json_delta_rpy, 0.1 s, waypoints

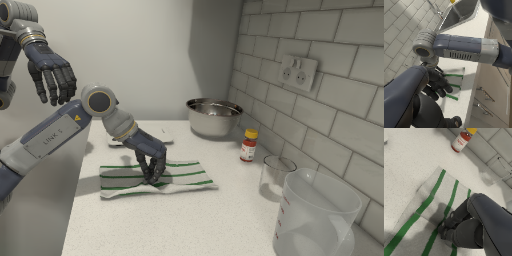R 349 -456 16, 1 -1 -100, 72 -69 2, 0, tips 14 44 125, 23 48 125, 4 49 125, -13 46 122, -28 49 110. L 269 -197 176, -1 -14 -99, 10 99 -14, 43, tips 15 -18 124, 21 -75 125, 4 -76 125, -12 -76 121, -28 -78 109. Camera -99 -787 371, 84 41 -36, 48 -87 11

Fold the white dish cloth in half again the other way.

{"right": {"position": {"x": 0.2, "y": 0.0, "z": -3.4}, "rotation": {"roll": -0.1, "pitch": -0.2, "yaw": 0.0}, "grip": 0.01, "thumb": {"thumb_x": 3.6, "thumb_y": 20.5, "thumb_z": -7.7}, "index": {"index_x": -2.8, "index_y": -10.2, "index_z": -4.2}, "middle": {"middle_x": 0.4, "middle_y": -4.8, "middle_z": -1.8}, "ring": {"ring_x": 0.0, "ring_y": -0.1, "ring_z": 0.0}, "little": {"little_x": 0.2, "little_y": 0.8, "little_z": 0.0}}, "left": {"position": {"x": 0.5, "y": 0.0, "z": 0.4}, "grip": 0.44, "thumb": {"thumb_x": 0.2, "thumb_y": -0.1, "thumb_z": -0.3}, "index": {"index_x": 0.0, "index_y": -0.2, "index_z": 0.0}, "little": {"little_x": 0.1, "little_y": -0.1, "little_z": 0.0}}}
